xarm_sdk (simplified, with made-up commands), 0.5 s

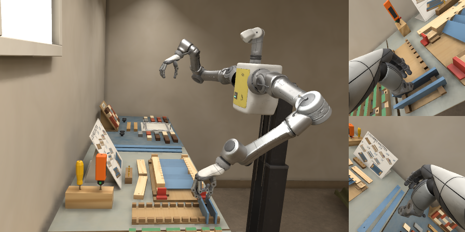R 502 -322 1366, 0 1 -100, 98 21 0, 62, tips 12 12 134, 25 90 136, 6 89 136, -11 90 131. L 435 533 928, -1 0 -100, -100 2 1, 20, tips 16 -32 134, 26 -69 136, 7 -69 136, -11 -43 71. Base. Camera 748 1664 1475, -14 -97 -18, -99 14 6
right.set_servo_cartesian([502.4, -321.5, 1366.1, 179.9, -0.3, 102.0])
right.set_gripper_position(504)
right.move_thumb(12.2, 11.8, 134.0)
right.move_index(24.9, 89.7, 135.7)
right.move_middle(6.4, 89.3, 135.7)
right.move_ring(-11.2, 90.2, 131.3)
left.set_servo_cartesian([434.9, 533.1, 927.8, 179.6, 0.0, -91.3])
left.set_gripper_position(167)
left.move_thumb(15.5, -32.2, 134.1)
left.move_index(25.6, -68.5, 135.6)
left.move_middle(7.1, -69.0, 135.7)
left.move_ring(-10.6, -43.3, 70.9)
base.move(0.0, 0.0, 0.0)

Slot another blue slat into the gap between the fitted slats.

right.set_servo_cartesian([502.8, -321.5, 1366.1, 179.9, -0.2, 101.9])
right.set_gripper_position(506)
right.move_thumb(11.9, 11.9, 134.0)
right.move_index(24.9, 89.6, 135.7)
right.move_ring(-11.2, 90.1, 131.2)
left.set_servo_cartesian([434.6, 537.4, 916.0, 180.2, 0.0, -90.5])
left.set_gripper_position(169)
left.move_thumb(15.2, -32.3, 134.1)
left.move_index(25.8, -69.1, 135.7)
left.move_ring(-10.6, -43.1, 70.8)
